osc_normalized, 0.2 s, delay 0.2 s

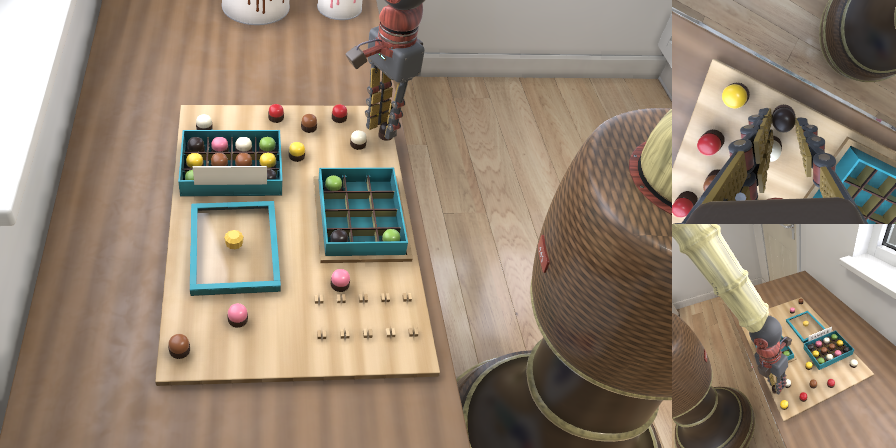R 459 -263 844, 0 1 -100, -60 80 1, 27. Base. Camera 572 798 1722, -3 -68 -74, -100 -4 7

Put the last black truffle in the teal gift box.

[0.013, 0.102, 0.038, 0.006, 0.052, 0.196, 0.62, 0.000, 0.000, 0.000]
